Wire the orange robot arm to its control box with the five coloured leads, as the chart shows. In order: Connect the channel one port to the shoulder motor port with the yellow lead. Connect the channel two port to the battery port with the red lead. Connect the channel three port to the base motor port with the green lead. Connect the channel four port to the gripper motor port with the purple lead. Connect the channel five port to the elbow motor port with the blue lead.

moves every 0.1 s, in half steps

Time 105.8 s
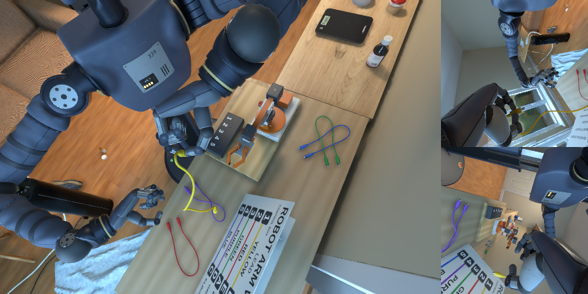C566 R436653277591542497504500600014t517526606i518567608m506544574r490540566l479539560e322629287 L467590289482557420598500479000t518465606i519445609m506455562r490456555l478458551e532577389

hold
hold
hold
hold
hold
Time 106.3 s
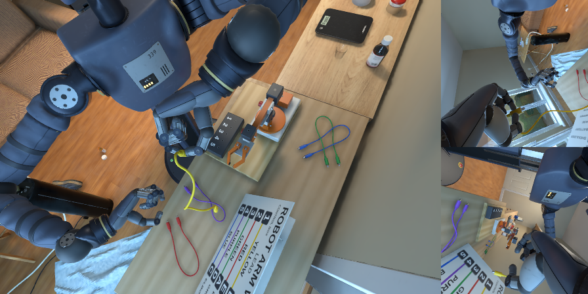C566 R436653277591542497504500600014t517526606i518567608m506544574r490540566l479539560e322629287 L467590289482557420598500479000t518465606i519445609m506455562r490456555l478458551e532577389

hold
hold
hold
hold
hold
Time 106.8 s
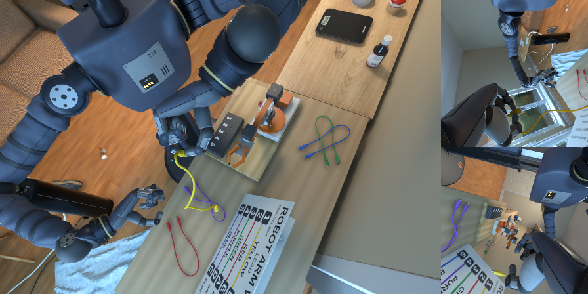C566 R436653277591542497504500600014t517526606i518567608m506544574r490540566l479539560e322629287 L467590289482557420598500479000t518465606i519445609m506455562r490456555l478458551e532577389

hold
hold
hold
hold
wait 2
R508504499498500502500
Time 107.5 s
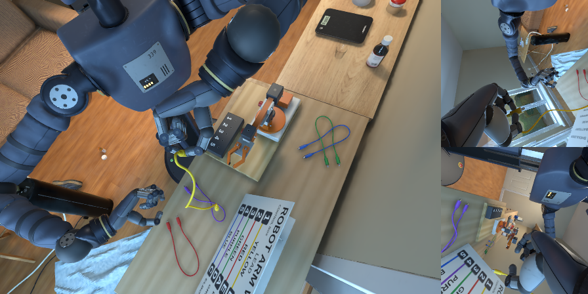C566 R436653277591542497504500600014t517526606i518567608m506544574r490540566l479539560e322629287 L467590289482557420598500479000t518465606i519445609m506455562r490456555l478458551e532577389

R521510496498500504500
R539518494497500506500
R555526490495500507500
R570534488493500509500
R576536489493500509500
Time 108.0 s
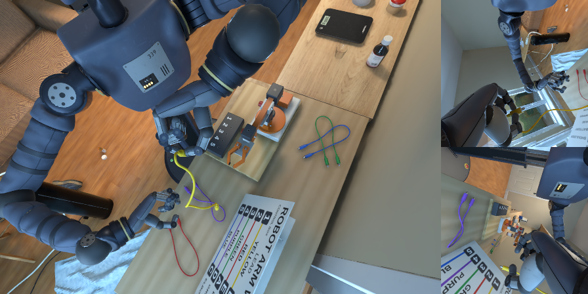C566 R448659275588547495503505600014t517526606i518567608m506544574r490540566l479539560e334638281 L467590289483557420598500479000t518465606i519445609m506455562r490456555l478458551e532577389

R574534490493500509500
R567528492493502507500
R559520495495502506500
R549514496
R539508496
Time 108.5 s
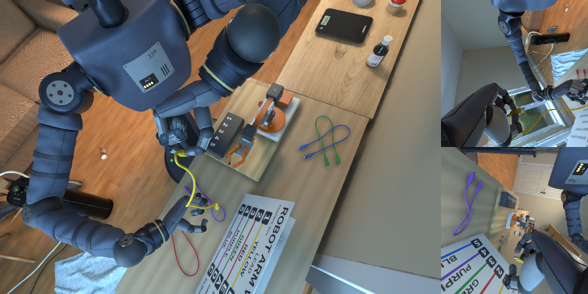C566 R465667273585552493503509600014t517526606i518567608m506544574r490540566l479539560e352644275 L467590289483557420598500479000t518465607i519445609m506455562r490456555l478458551e532577389

R530506499
R522504501
R514502500
hold
hold
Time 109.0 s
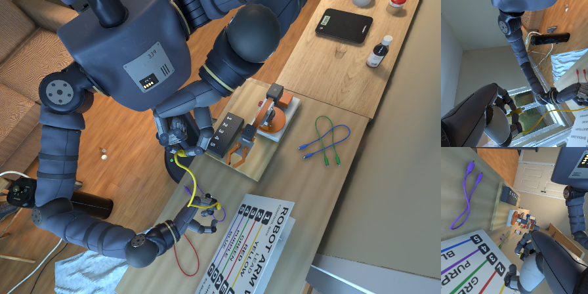C566 R471668272585552493503509600014t517526606i518567608m506544574r490540566l479539560e357645274 L467590289482557420598500479000t518465607i519445609m506455562r490456555l478458551e532577389

hold
hold
hold
hold
hold
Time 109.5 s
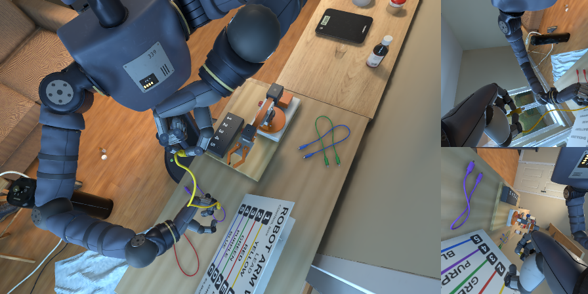C566 R471668272585552492503509600014t517526606i518567608m506544574r490540566l479539560e357645274 L467590289482557420598500479000t518465607i519445609m506455562r490456555l478458551e532577389

hold
hold
hold
hold
hold
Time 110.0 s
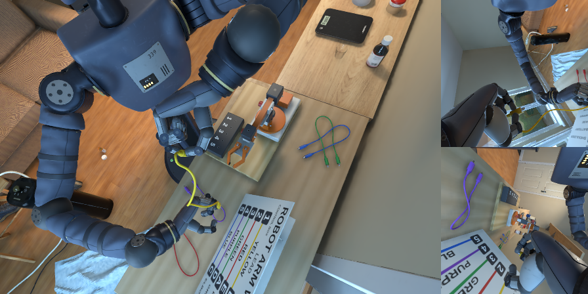C566 R471668272585552492503509600014t517526606i518567608m506544574r490540566l479539560e357645274 L467590289482557420598500479000t518465607i519445609m506455562r490456555l478458551e532577389

hold
hold
hold
hold
hold
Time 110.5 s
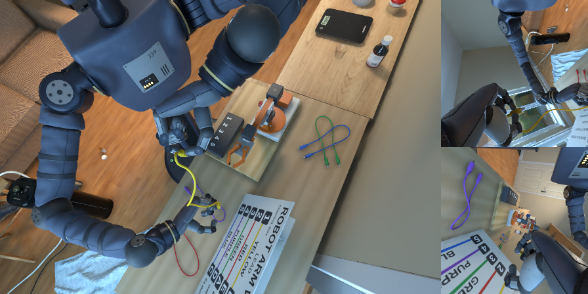C566 R471668272585552492503509600014t517526606i518567608m506544574r490540566l479539560e357645274 L467590289482557420598500479000t518465607i519445609m506455562r490456555l478458551e532577389

R502500502
R505502507
R507504507
R505504507502500498500
hold
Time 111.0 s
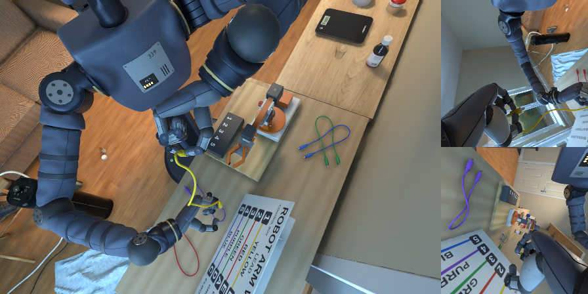C566 R472668273585552493503509600014t517526606i518567608m506544574r490540566l479539560e358646274 L467590289482557420598500479000t518465607i519445609m506455562r490456555l478458551e532577389

hold
Lt499493496i502508495m500500501
hold
R502500502
R502500502497498494500
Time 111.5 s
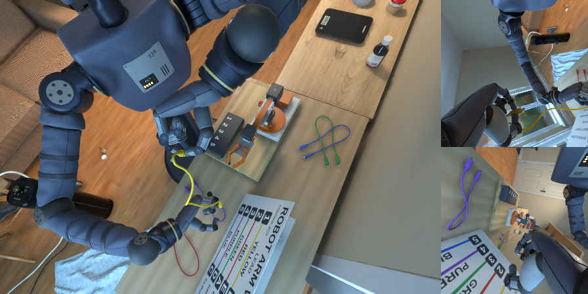C566 R472668274585551493503508600014t517526606i518567608m506544574r490540566l479539560e358646274 L467590289482557420598500479000t517466606i520445609m506455563r490456555l478458551e532577389

R504500502493498487500
R504502504494498485500
R504502504493498487500
R502500502495498491500
hold
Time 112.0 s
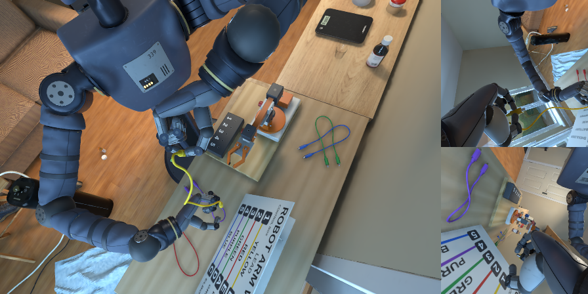C566 R473668274591541492502514599014t517526606i518567608m506544574r490540566l479539560e356649276 L467590289482557420598500479000t517466606i520445609m506455563r490456555l478458551e532577389

hold
hold
hold
hold
hold
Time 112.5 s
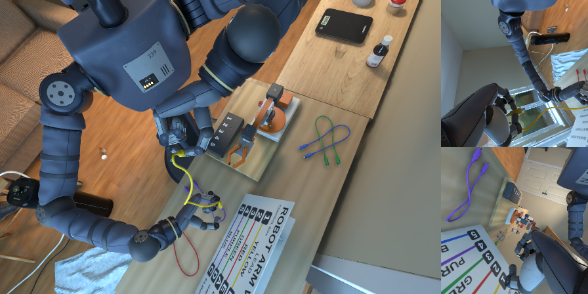C566 R473668274591541492502514599014t517526606i518567608m506544574r490540566l479539560e356649276 L467590289482557420598500479000t517466606i520445609m506455563r490456555l478458551e532577389

hold
hold
Rt500501500i500499500
Rt500505500i500495500 Lt501493496
hold
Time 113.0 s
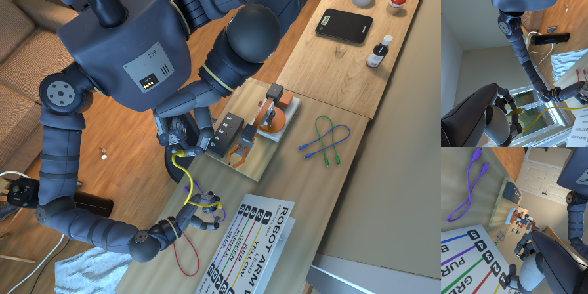C566 R473668274591541492502514599012t517528606i518566608m506544574r490540566l479539560e356649276 L467590289482557420598500479000t517466606i520445609m506455563r490456555l478458551e532577389

Ri501495500
Ri501495500
Rt501502500i501495500
Ri500495500
Rt500503500i500495500
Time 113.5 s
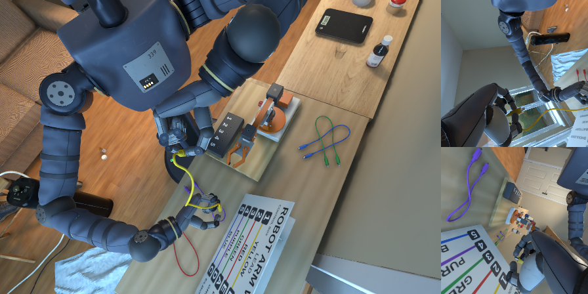C566 R473668274591541492502514599003t518533606i519558608m506544574r490540566l479539560e356649276 L467590289482557420598500479000t518466606i520445608m506455563r490456555l478458551e532577389

Rt500503500i501495500
Rt500504500i501494499
hold
Rt500503500
Rt500501498i500497498r500500499
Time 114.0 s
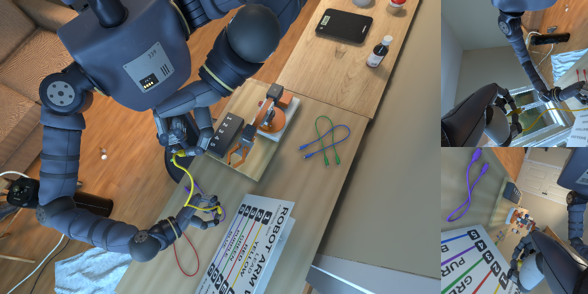C566 R473668274591541492502514599000t518536607i519552608m506544574r490540566l479539560e356649276 L467590289482557420598500479000t518466606i520445608m506455563r490456555l478458551e532577389

Rt500506496i501492495m500500497r500500497l500500498
Rt501510494i502488492l501500497
Rt502512494i503489493m500500497r500500497
Rt502514492i502489492m500500497r500500497l501501497
Rt502515492m500500497r500500497
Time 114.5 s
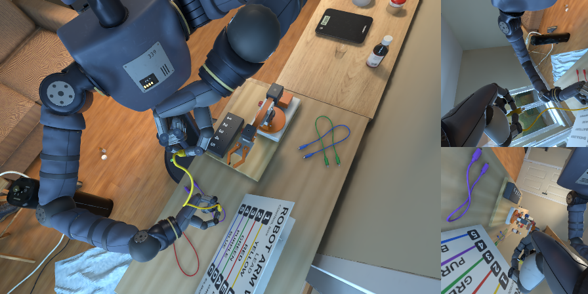C566 R473668274591541492502514599000t517538605i520549606m506544570r490540562l479539556e356649276 L467590289482557420598500479000t518466606i520445608m506455563r490456555l478458551e532577389

Rm500500497r500500497l500500498
Rm500500497r500500497l500500498
Rm500500497l500500498
Rm500500497r500501497l500501498
Rt501509495i501493495m500500497l500501498 Lt501493497
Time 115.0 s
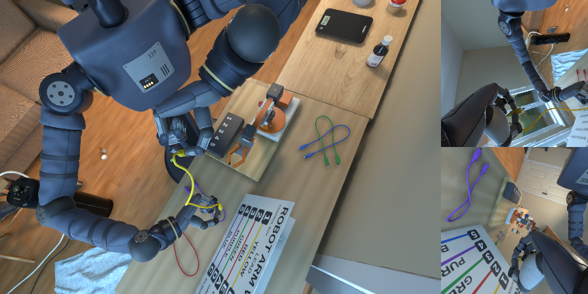C566 R473668274591541492502514599000t517539605i520549607m506544565r490540558l479540553e356649276 L467590289482557420598500479000t518466606i520445608m506455563r490456555l478458551e532577389

Rt501506496i501496496
Rt500501499i500502499m500500502r500500501l501499501
Rt500492500i498512501m500500506r500499506l501498505
Rt500486502i497519502m500500509l500499505
Rm500500507
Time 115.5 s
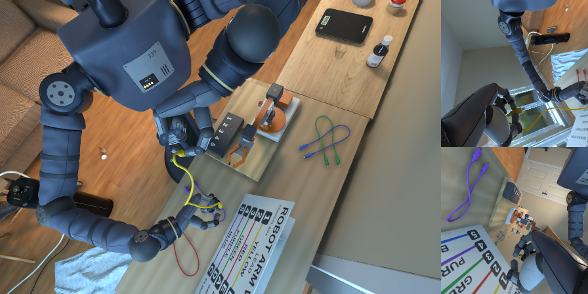C566 R473668274591541492502514599005t517532606i519561607m506543570r490539562l479539556e356649276 L467590289482557420598500479000t518466606i520445608m506455563r490456555l478458551e532577389

Ri498508501m500500505r500500502l500500502
Rt500498500i499502500m500500502r500500502l500500502
hold
Rr500500502l500500502
hold
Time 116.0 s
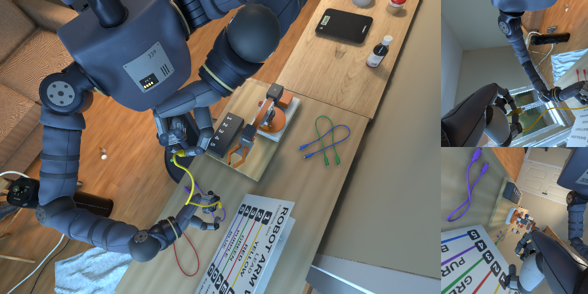C566 R473668274591541492502514599015t518526606i517568608m506543574r490539565l478539559e356649276 L467590289482557420598500479000t518466606i520445608m506455563r490456555l478458551e532577389

Rt500501500i500499500r500501501
hold
hold
hold
R500500500504500500500
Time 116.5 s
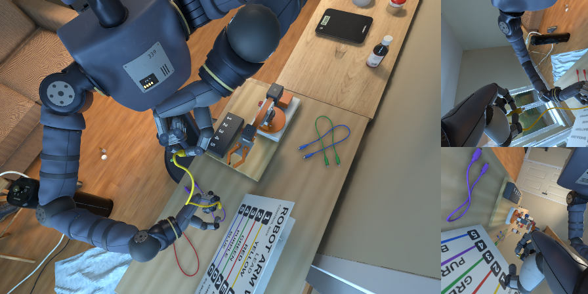C566 R473668274591541492502513599014t518527606i517567608m506543574r490540566l478539560e356649276 L467590289482557420598500479000t518466606i520445608m506455563r490456555l478458551e532577389

R498500500506500501500
R498502500508502499500 Lt502492496
R498502500508502499500
hold
hold
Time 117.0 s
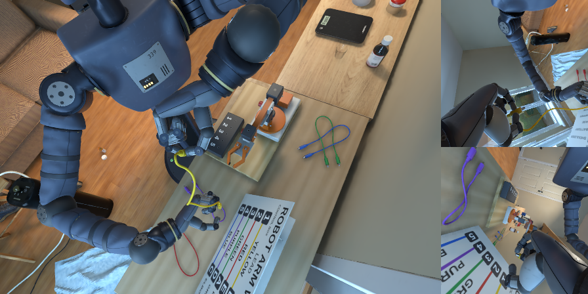C566 R473669274591541494503508600014t518527606i517567608m506543574r490540566l478539560e356650276 L467590289482557420598500479000t519466606i520445608m506455563r490456555l478458551e532577389

hold
hold
Rt500504500i500495500
hold
Ri501495500
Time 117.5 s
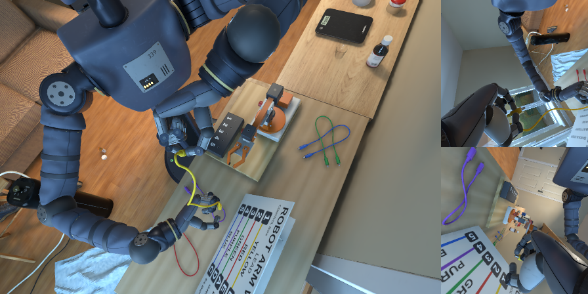C566 R473669274591541494503508600009t518530607i518563608m506543574r490540566l478539560e356650276 L467590289482557420598500479000t519466606i520445608m506455563r490456555l478458551e532577389

Rt500502500i501495500
Rt500502500i501495500
Rt500502500i500495500
Rt500503500i500495500
Rt500503500i500495500
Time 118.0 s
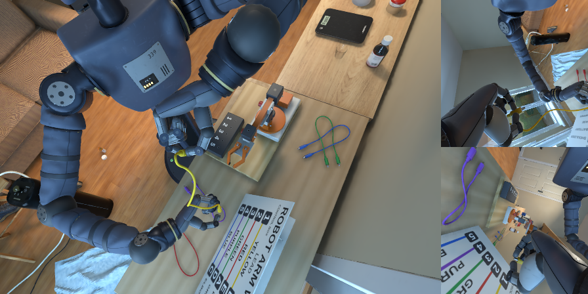C566 R473669274591541494503508600001t518534607i519556608m506543574r490540566l478539560e356650276 L467590289482557420598500479000t519466606i520445608m506455563r490456555l478458551e532577389

Rt500504500i501495500
Ri501496500
Rt500503499i500497499
Rt500503499
Rt500504497i501494496m500500499r500500499l501500499
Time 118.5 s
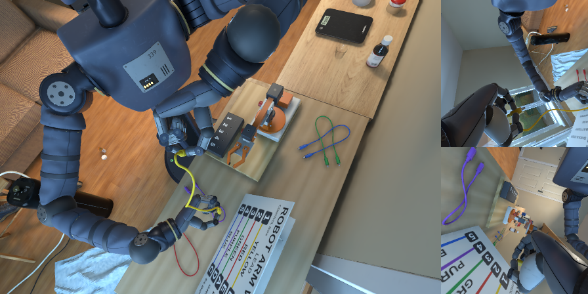C566 R473669274591541494503508600000t518537607i519552609m506543574r490540566l478539560e356650276 L467590289482557420598500479000t519466606i520445608m506455563r490456555l478458551e532577389

Rt501509494i502489492m500500497r500500497l501500497
Rt502514491i504485489
Rm500500497r500500497l501500497
Rt502514492i503485489m500500497r499500497
Rt501510495i502489492m500500497l500500498
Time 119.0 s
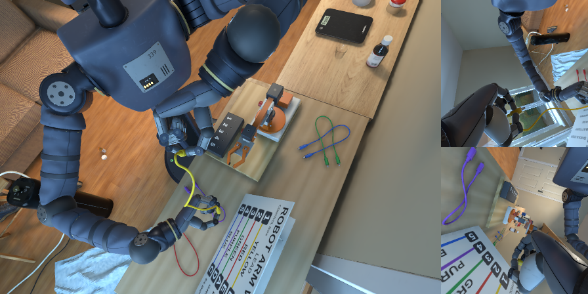C566 R473669274591541494503508600000t517538605i519551608m507543569r490540561l479539555e356650276 L467590289482557420598500479000t519466606i520445608m506455563r490456555l478458551e532577389

Rt501506497i502492495m500500497r500500497l500500498
Rm500500497l500500498
Rt501506498i501494497m500500497r500501497l500501498
Rt501507497i501494496m500500497l500501498
Rt502509496i502493495
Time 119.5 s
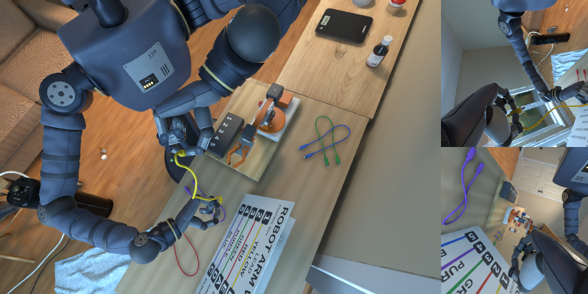C566 R473669274591541494503508600000t517539605i520549607m507543565r490541558l479540552e356650276 L467590289482557420598500479000t519466606i520445608m506455563r490456555l478458551e532577389

Rt502511495i502491494m500501498r500501499l500501499
Rt502511494i502490493
Rt501506497i501495495m500500501r500500501l500500501
Rt501497501i499507499m500497504r500499504l501499504
Rt500490500i498517501m500501508r500499507l501498507
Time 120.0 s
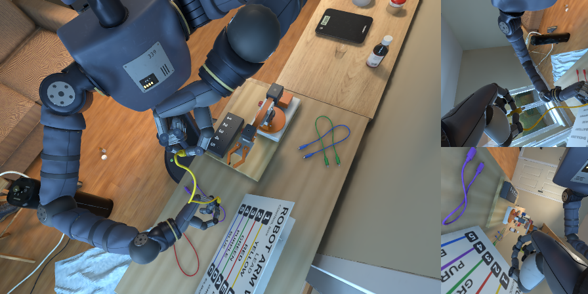C566 R473669274591541494503508600000t517539605i521553607m507542566r490541560l479540554e356650276 L467590289482557420598500479000t519466606i520445608m506455563r490456555l478458551e532577389

Rt500486502i497517501m500501508
Ri498511501m500501506r500500504
Rl500500502
Ri499501500r500500502l500500501
hold
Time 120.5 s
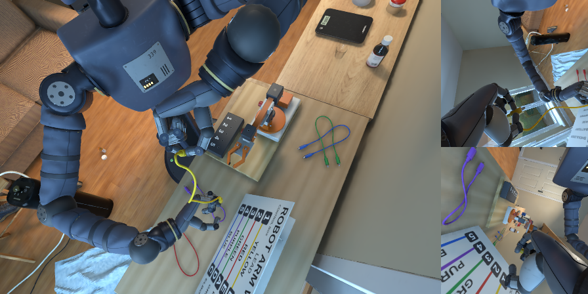C566 R473669274591541494503508600015t517526607i518568608m507544574r490540566l479539560e356650276 L467590289482557420598500479000t519466606i520445608m506455563r490456555l478458551e532577389

hold
hold
hold
hold
hold
R492498501
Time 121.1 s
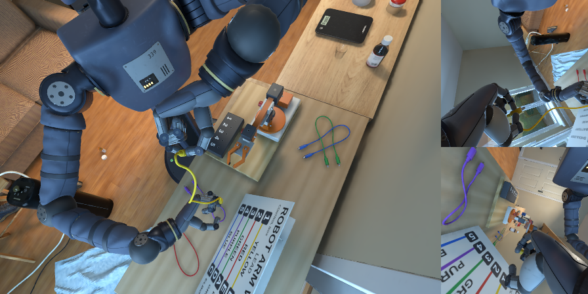C566 R472669274591541494503508600015t517526607i517568608m507544574r490540566l479539560e356650276 L467590289482557420598500479000t519466606i520445608m506455563r490456555l478458551e532577389

R484496502
R473496505502500500500
R469496509504500500500
R474496513506500499500
R486500515508500499500
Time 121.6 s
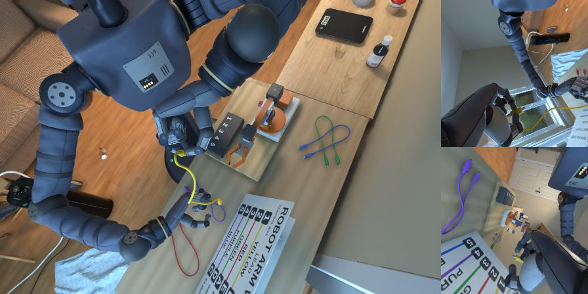C566 R466668277591541495503504600015t517526607i517568608m507544574r490540566l479539560e349649278 L467590289482557420598500479000t519466606i520445608m506455563r490456555l478458551e532577389

R508502515508500499500
R525504511506500499500
R532504506
R530502501
R522502499
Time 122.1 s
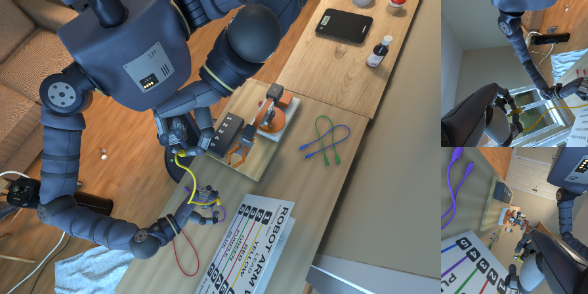C566 R472669278591541497503500600015t517526607i517568608m507544574r490540566l479539560e354651278 L467590288482557420598500479000t519466606i520445608m506455563r490456555l478458551e532577389

R512500499
R506500501
hold
hold
hold
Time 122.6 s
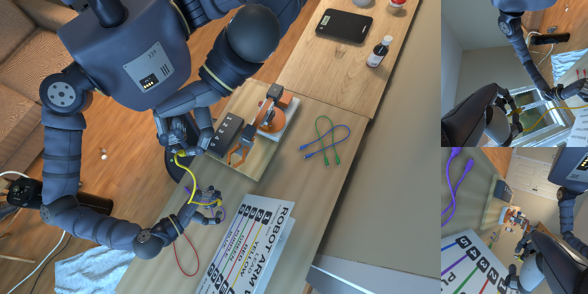C566 R474669278591541497503500600015t517526607i517568608m507544574r490540566l479539560e356652277 L467590289482557420598500479000t519466606i520445608m506455563r490456555l478458551e532577389

R498496502
R498492502
R498488502502502502500
R498486504
R500486504502500500500
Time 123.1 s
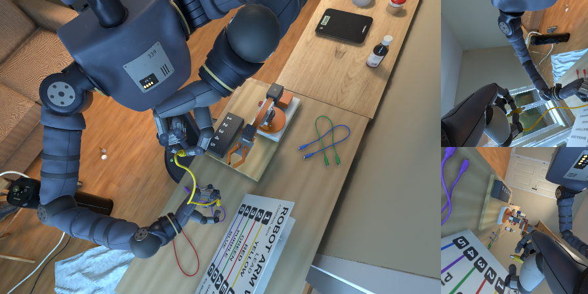C566 R473666279591542496504500600015t517526607i517568608m507544574r490540566l479539560e355650277 L467590289482557420598500479000t519466606i520445608m506455563r490456555l478458551e532577389

R500490502
R500494500
hold
hold
hold
Rt500505500i500495500
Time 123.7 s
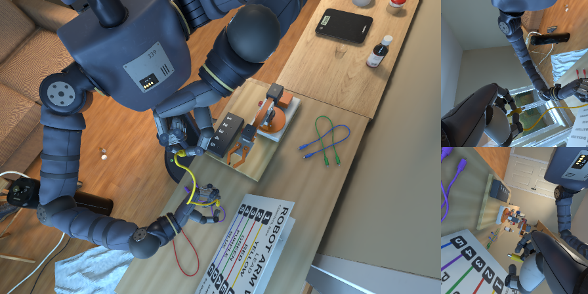C566 R473665279591542497504499600015t517526607i517568608m507544574r490540566l479539560e355650277 L467590289482557420598500479000t519466606i520445608m506455563r490456555l478458551e532577389

hold
Ri500495500
Rt500502500i501495500
Ri501495500
Rt500502500i501495500
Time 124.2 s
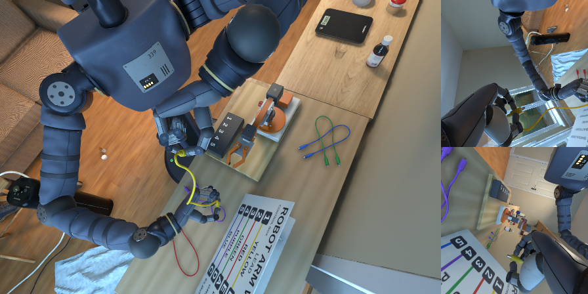C566 R473665279591542497504499600005t517532607i518560608m507544574r490540566l479539560e355650277 L467590289482557420598500479000t519466606i520445608m506455563r490456555l478458551e532577389

Rt500503500i500495500
Rt500504500i500495500
Rt501502498i501497498
Rt501508495i502492494m500500498r500500497l500501498
Rt502513492i503487491m500500497l501500497
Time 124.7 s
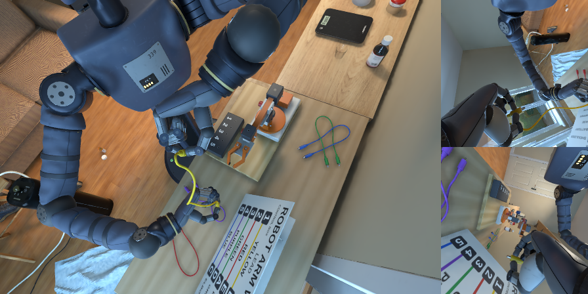C566 R473665279591542497504499600001t518534606i519556607m507544573r490540564l479539558e355650277 L467590289482557420598500479000t519466606i520445608m506455563r490456555l478458551e532577389

Rt501514492i502487492m500500497r500500497l501500497
Rt502515492i503486492m500500497r500500497l501500497
Rm500500497
Ri502487493m500500497r500500497l500500498
Rm500500497r500500497l500500498
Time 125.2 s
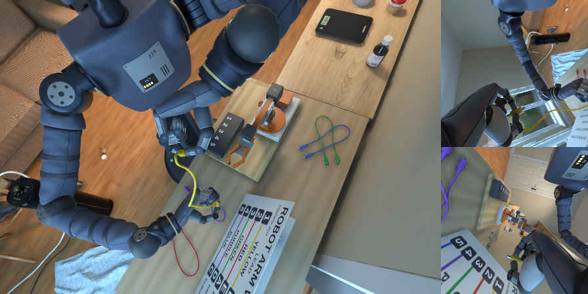C566 R473665279591542497504499600000t517534606i519554606m507544568r491540561l479539555e355650277 L467590289482557420598500479000t519466606i520445608m506455563r490456555l478458551e532577389

hold
Rt501508496i501493497r500500499
Rt500500499i500499500m500500502r500500502l500500501
Rt500498500i500501500m500500502
Rt500497499i500502499
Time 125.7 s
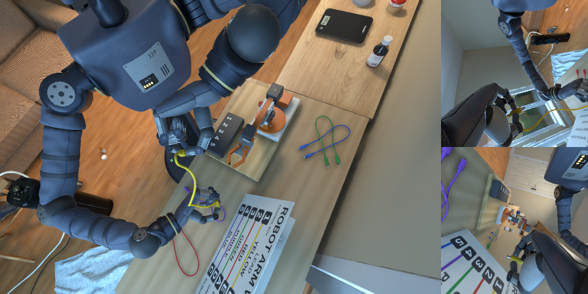C566 R473665279591542497504499600003t517532607i519556607m507544568r491540560l479539554e355650277 L467590289482557420598500479000t519466606i520445608m506455563r490456555l478458551e532577389

Rt500496501i499503499
Rt500493501i499510500m500500502r500500501l500500502
Rt500493501i499510500m500499503r500500502l500500503
Rt500498499i499507501m499500504r499501503l500500504
Rm499500504r499501503l500500502
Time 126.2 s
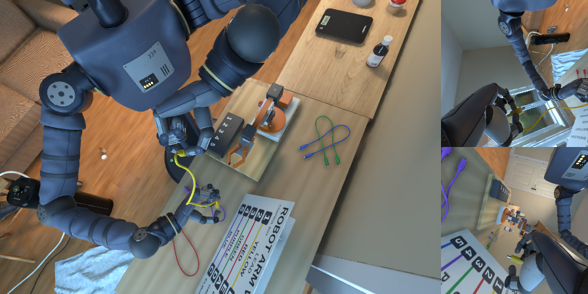C566 R473665279591542497504499600015t517525607i517567607m506543572r490540563l479539558e355650277 L467590289482557420598500479000t519466606i520445608m506455563r490456555l478458551e532577389

Rr500500502l500500502
Rr500500502
hold
Rr500500501
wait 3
R500496500495500507500
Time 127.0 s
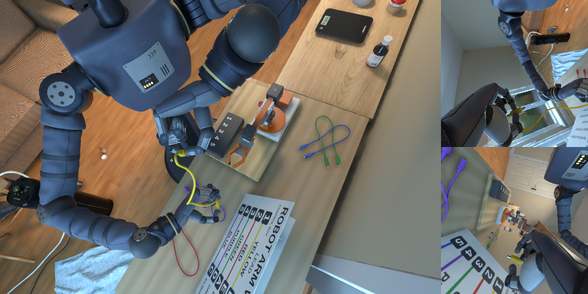C566 R473665279591542497504499600014t517526606i517567608m506543574r490540566l478539559e355650277 L467590289482557420598500479000t519466606i520445608m506455563r490456555l478458551e532577389

R500492502488500515500
R500490502484500518500
R500492502484500516500
R498494500491500509500
R498498500498500504500
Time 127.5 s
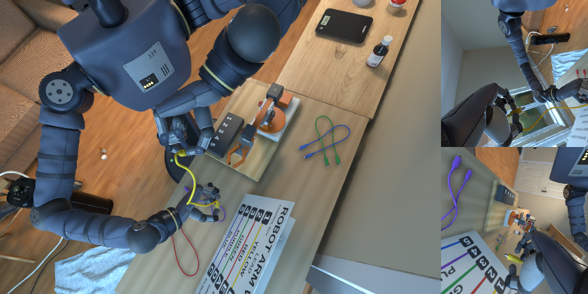C566 R473664279585552491503511599014t517526606i517567608m506543574r490540566l478539559e357644273 L467590289482557420598500479000t519466606i520445608m506455563r490456555l478458551e532577389

hold
hold
Rt500504500i500496500
Rt500505500i500495500
Ri501495500
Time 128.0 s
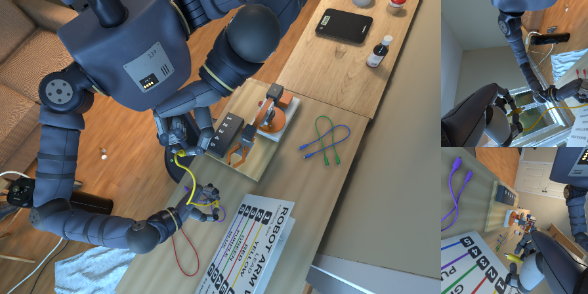C566 R473664279585553491503511599009t517530606i518564608m506543574r490540566l478539559e358644273 L467590289482557420598500479000t519466606i520445608m506455563r490456555l478458551e532577389

Ri501495500
Ri501495500
Rt500502500i500495500
Rt500503500i500495500
Rt500504500i500495500 Lt500493497
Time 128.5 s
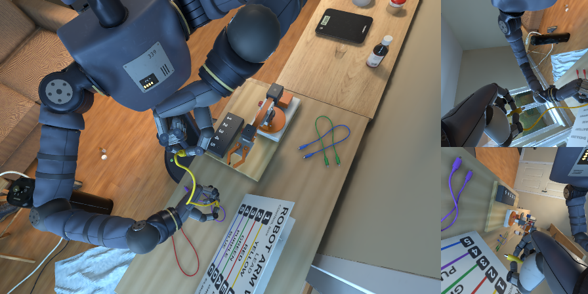C566 R473664279585553491503511599003t517533607i518558608m506543574r490540566l478539559e358644273 L467590289482557420598500479000t519466606i520445608m506455563r490456555l478458551e532577389

Rt500499500i500499499
Rt501505497i501494496m500500499r500500499l501500499
Rt502511493i503489492m500500497r500500497l501500497
Rt502515491i503487491
Rt502513493i501488492m500500497r500500497l501500497
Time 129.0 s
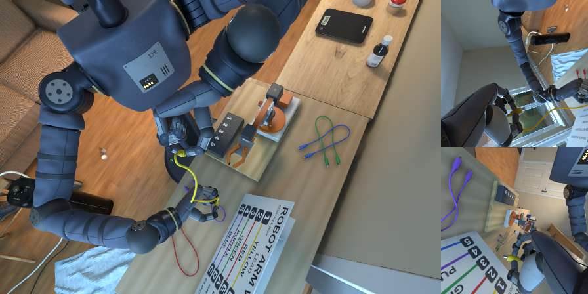C566 R473664279585553491503511599000t517535605i521555606m506543571r490540563l479539557e358644273 L467590289482557420598500479000t519466606i520446608m506455563r490456555l478458551e532577389

Rt503514493i499487493m500500497r500500497
Rm500500497l500500498
Rm500500497r500500497l500500498
Rt502514492m500500497l500500498
Rm500500497r500501497l500501498
